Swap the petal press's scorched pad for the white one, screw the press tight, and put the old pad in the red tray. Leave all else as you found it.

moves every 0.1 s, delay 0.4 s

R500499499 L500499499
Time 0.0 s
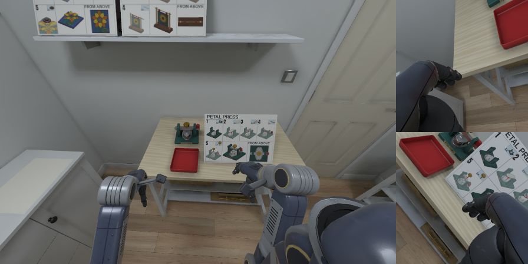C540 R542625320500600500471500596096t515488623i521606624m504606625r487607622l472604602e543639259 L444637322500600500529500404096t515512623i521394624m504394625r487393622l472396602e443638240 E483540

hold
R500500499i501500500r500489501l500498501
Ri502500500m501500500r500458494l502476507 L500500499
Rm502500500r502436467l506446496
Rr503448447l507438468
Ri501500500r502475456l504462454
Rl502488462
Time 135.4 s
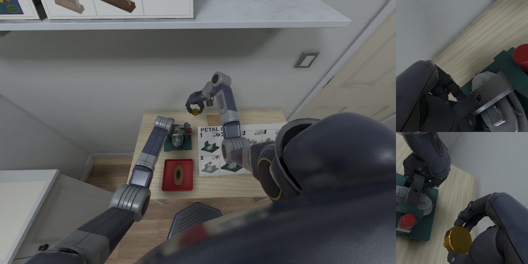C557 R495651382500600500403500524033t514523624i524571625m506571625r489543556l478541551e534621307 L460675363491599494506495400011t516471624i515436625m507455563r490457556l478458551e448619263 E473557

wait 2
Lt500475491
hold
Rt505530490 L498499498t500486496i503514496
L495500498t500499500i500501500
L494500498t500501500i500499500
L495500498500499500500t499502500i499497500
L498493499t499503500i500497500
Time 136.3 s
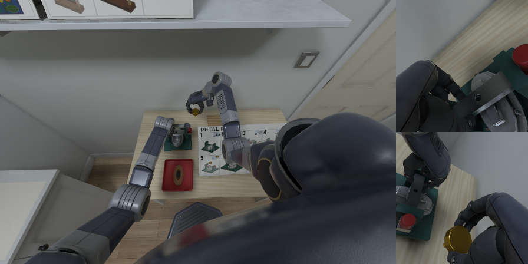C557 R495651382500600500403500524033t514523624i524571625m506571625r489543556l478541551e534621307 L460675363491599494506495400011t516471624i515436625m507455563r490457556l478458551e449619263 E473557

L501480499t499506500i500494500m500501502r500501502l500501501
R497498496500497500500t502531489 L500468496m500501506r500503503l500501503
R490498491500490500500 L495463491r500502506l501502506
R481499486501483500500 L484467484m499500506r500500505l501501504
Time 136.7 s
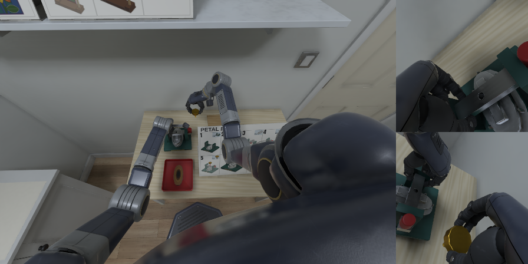C557 R495651382500600500403500524033t516523624i524571625m506571625r489543556l478541551e534621307 L458675363491599494507495400015t516474624i515433625m507455563r490457556l478458551e448619263 E473557

R474499482501477500500 L470478476i500499500m499500506r500500504
R471498481500474500500 L460488470l500500502
R471499480500473500500 L457492468r500500502
R471499480500473500500 L457492468r500500502
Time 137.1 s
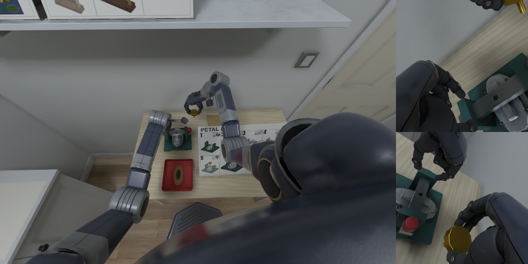C557 R492651380500600500401500514033t515523624i524571625m506571625r489543556l478541551e533621308 L457662361491599495507495400022t516479624i515428625m507456568r490459560l478460555e447620262 E473557

R472499480500473500500 L458491468m500500501r500500502l500500502
R473501480500474500500 L459491468
R474507481500476500500 L458492468r500501501
R479513485500481500500 L458492469l501501501
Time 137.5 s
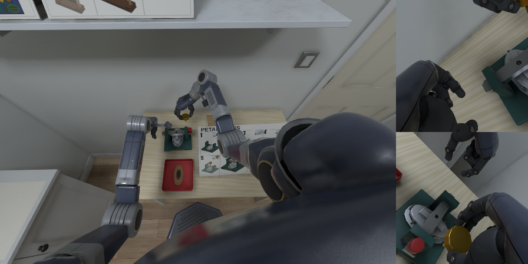C557 R480651372500600500403500475033t515523624i524571625m506571625r489543556l478541551e530617312 L440656349492600495507495400023t515479624i515427625m506456573r490459564l478460557e443626252 E473557

R490518492500491500500t502530490 L460492470
R498516497 L465493473
R501508499500500501500 L473494478
L484496486
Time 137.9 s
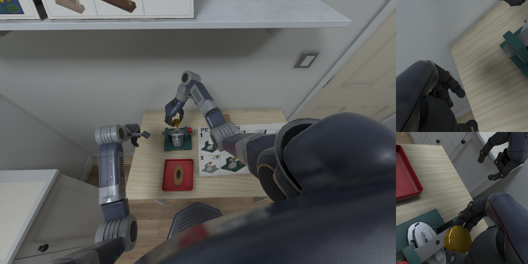C557 R468653365500600500420500440033t515523624i524571625m506571625r489543556l478541551e524612317 L422653336491599495507495400023t515479624i515427625m506456574r490460566l478460559e440629243 E473557

L493498493
hold
hold
L501500500500501500500
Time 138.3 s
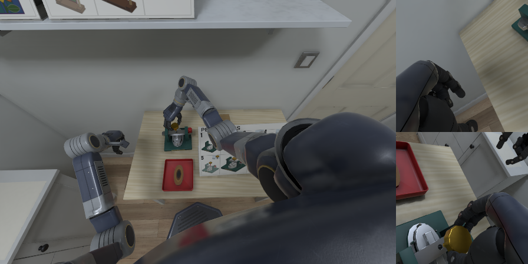C557 R467659364500600500423500437033t515523624i524571625m506571625r489543556l478541551e522611317 L408650325491599495507495400023t515479624i515427625m506456574r490460566l479461560e439631238 E473557

hold
hold
R501499498
R502501498
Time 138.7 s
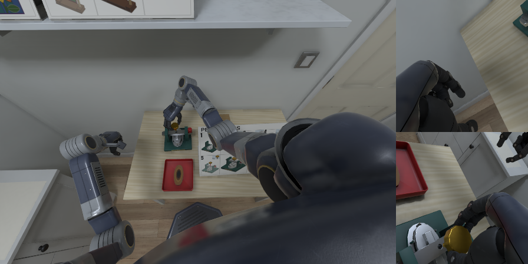C557 R467659364499600500423500437033t515523624i524571625m506571625r489543556l478541551e522611317 L407650325491599494507495400023t515479624i515427625m506456574r490460566l479461560e438631238 E473557

R502503499
R501504499
R501504499
R501504499
R500504499
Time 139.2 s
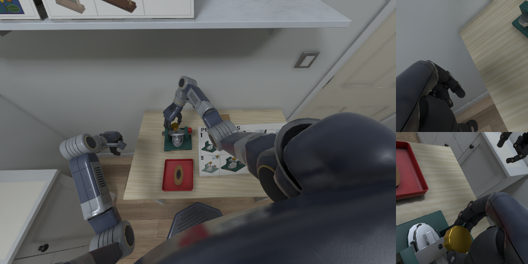C557 R467659364499600500423500437033t515523624i524571625m506571625r489543556l478541551e522611317 L407650325491599494506495400023t515479624i515427625m506456574r490460566l479461560e438631238 E473557

R500504498
R500504498
R501505499
R501504499t501530490
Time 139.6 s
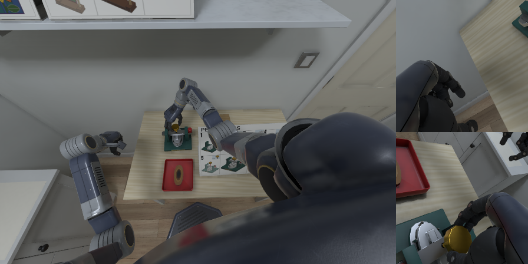C557 R468662364499600500422500437033t515523624i524571625m506571625r489543556l478541551e522611317 L407650325491599494506495400023t515479624i515427625m506456574r490460566l479461560e438631238 E473557

R501504499
R500504498
R500504498
R501503499
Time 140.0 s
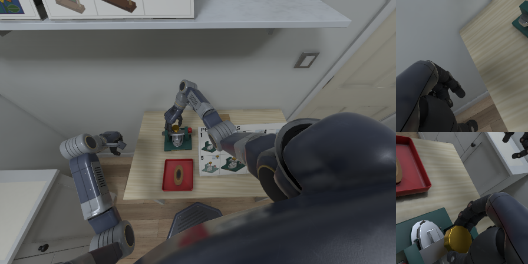C557 R467664364499600500423500437033t515523624i524571625m506571625r489543556l478541551e522611317 L407650325491599494506495400023t515479624i515427625m506456574r490460566l479461560e438631238 E473557

R501499499
hold
R500499499
hold
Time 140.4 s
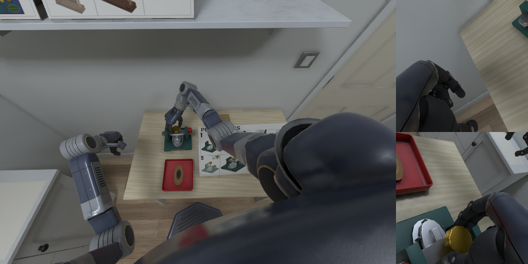C557 R467666364499600500423500437033t514523624i524571625m506572625r489543556l478541551e522611317 L407650325491599494506495400023t515479624i515427625m506456574r490460566l479461560e438631238 E473557

hold
hold
R500499499500512499500
R500499499500525499500
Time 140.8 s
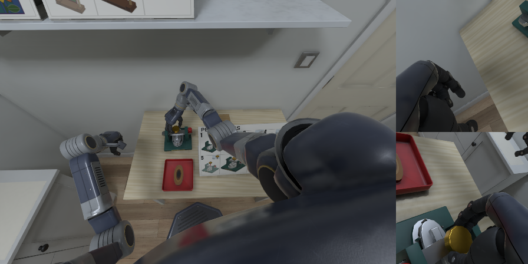C557 R467666364499600500423499437033t514523624i524571625m506572625r489543556l478541551e522611317 L407650325491599494506495400023t515479624i515427625m506456574r490460566l479461560e438631238 E473557

R500500498500538499500
R500500499500548499500
R500500499500552500500t504530490i497484495
R500500499501552500500
R500500499500551499500
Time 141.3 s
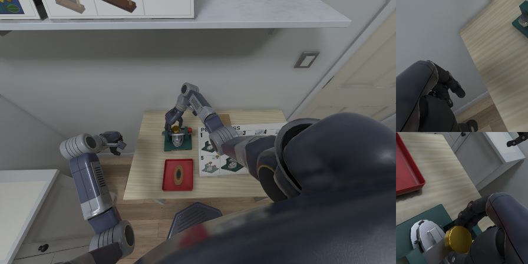C557 R467666364500600500412500452033t513523624i524571625m506572625r489543556l478541551e524615313 L407650325491599494506495400023t515479624i515427625m506456574r490460566l479461560e438631238 E473557

R500500499500551500500
R500500499500552500500e491507469
R501500499500552500500e479503473
R501500499500552499500e473498480
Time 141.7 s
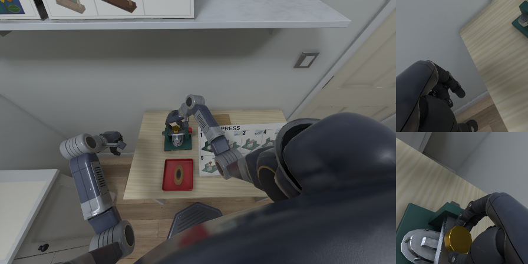C557 R467666364500600500403500525033t514523624i523571625m506572625r489543556l478541551e529628294 L407650325491599494506495400023t515479624i515427625m506456574r490460566l479461560e438631238 E473557

R501500499500551499500
R501500499500552499500e469491501
R501500499499553500500
R501500499499553500500
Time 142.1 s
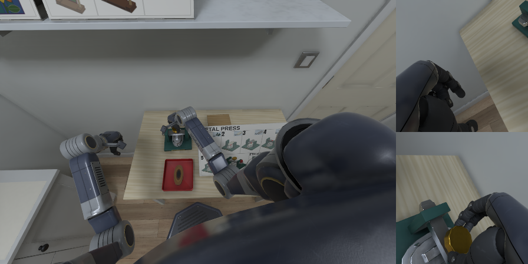C557 R467666364500600500448500585033t514523624i523571625m506572625r489543556l478541551e526631280 L407650325491599494506495400023t515479624i515427625m506456574r490460566l479461560e438631238 E473557

R501500499499553499500
R501500499499553499500
R501500499500552499500
R501500498500535500500
